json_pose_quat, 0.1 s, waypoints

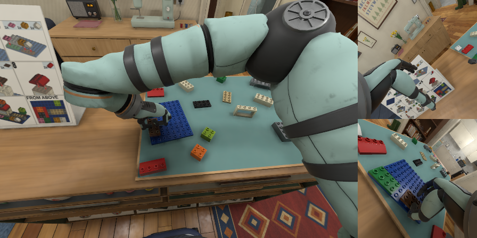R 485 8 29, 0 0 -100, 19 -98 0, 12, tips 14 22 90, 15 57 91, 5 37 62. L 503 278 332, 0 0 -100, -100 0 0, 81, tips 13 10 103, 18 -89 104, 3 -90 105. Base. Head -9 32. Camera 252 -12 345, 62 -13 -77, -14 -99 5
{"right": {"position": [0.485, 0.008, 0.029], "rotation": [0.001, -0.996, -0.095, 0.001], "gripper": 0.012, "thumb": [0.014, 0.022, 0.090], "index": [0.015, 0.057, 0.091], "middle": [0.005, 0.037, 0.062]}, "left": {"position": [0.503, 0.278, 0.332], "rotation": [0.001, 0.707, -0.707, 0.000], "gripper": 0.081, "thumb": [0.013, 0.010, 0.103], "index": [0.018, -0.089, 0.104], "middle": [0.003, -0.090, 0.105]}, "base": [0.000, 0.000, 0.000], "head": [-0.149, 0.551]}

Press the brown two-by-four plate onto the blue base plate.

{"right": {"position": [0.486, 0.008, 0.028], "rotation": [-0.019, -0.995, -0.099, -0.003], "index": [0.014, 0.056, 0.091]}, "left": {"position": [0.503, 0.277, 0.332]}, "head": [-0.144, 0.544]}
